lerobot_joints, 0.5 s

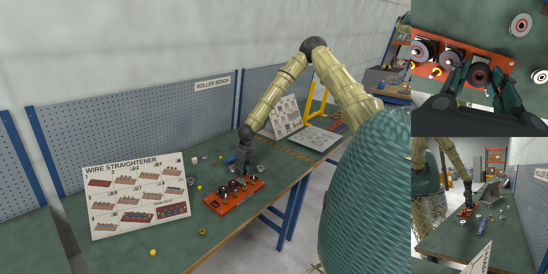R joints 135 45 11 126 -86 -39 77, 556 -352 97, 0 -1 -100, -35 -94 1, 47. Torso joints 774. Base. Camera 290 603 808, 41 -79 -46, -88 -47 2
{"j1.pos": 135.0, "j2.pos": 44.9, "j3.pos": 11.0, "j4.pos": 126.0, "j5.pos": -85.5, "j6.pos": -39.2, "j7.pos": 77.4, "grip.pos": 42, "t1.pos": 774.2, "forward.pos": 0.0, "left.pos": 0.0, "turn_left.pos": 0.0}

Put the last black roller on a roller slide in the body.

{"j1.pos": 134.8, "j2.pos": 44.9, "j3.pos": 10.9, "j4.pos": 126.0, "j5.pos": -85.6, "j6.pos": -39.1, "j7.pos": 77.5, "grip.pos": 33, "t1.pos": 774.4, "forward.pos": 0.0, "left.pos": 0.0, "turn_left.pos": 0.0}
